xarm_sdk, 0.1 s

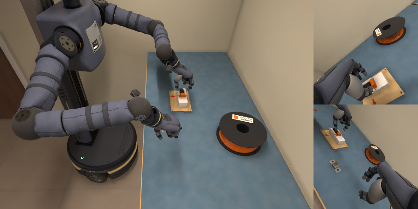R 514 -399 123, 0 0 -100, 87 50 0, 32, tips 15 23 124, 24 71 126, 7 70 126, -10 40 66, -21 39 59. L 571 -79 101, 0 -2 -100, -99 -15 0, 22, tips 15 -21 124, 16 -72 125, 6 -44 74, -10 -40 66, -21 -39 60. Base. Camera 533 -863 729, -9 72 -69, 99 13 1
right.set_servo_cartesian([514.0, -399.4, 123.1, 179.9, 0.1, 119.9])
right.set_gripper_position(286)
right.move_thumb(15.1, 23.4, 124.4)
right.move_index(23.5, 70.8, 125.7)
right.move_middle(6.8, 70.4, 125.5)
right.move_ring(-9.8, 40.0, 66.0)
right.move_little(-21.1, 39.5, 59.4)
left.set_servo_cartesian([571.3, -79.0, 100.6, 180.0, -0.9, -81.5])
left.set_gripper_position(190)
left.move_thumb(15.0, -21.4, 124.2)
left.move_index(15.5, -72.2, 125.0)
left.move_middle(6.5, -43.6, 74.3)
left.move_ring(-9.8, -40.2, 66.1)
left.move_little(-21.4, -39.0, 59.7)
base.move(0.0, 0.0, 0.0)

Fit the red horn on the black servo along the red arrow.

right.set_servo_cartesian([514.0, -399.5, 123.1, 179.9, 0.1, 119.9])
right.move_thumb(15.3, 22.8, 124.4)
right.move_index(23.3, 71.2, 125.7)
right.move_middle(6.8, 70.6, 125.6)
right.move_ring(-9.9, 40.0, 65.8)
right.move_little(-20.9, 39.5, 59.5)
left.set_servo_cartesian([571.2, -78.9, 100.4, 180.0, -0.9, -81.5])
left.set_gripper_position(279)
left.move_thumb(15.0, -11.9, 125.7)
left.move_index(16.5, -83.2, 127.5)
left.move_middle(5.5, -46.1, 88.8)
left.move_ring(-10.3, -40.2, 66.0)
left.move_little(-21.0, -39.1, 59.0)
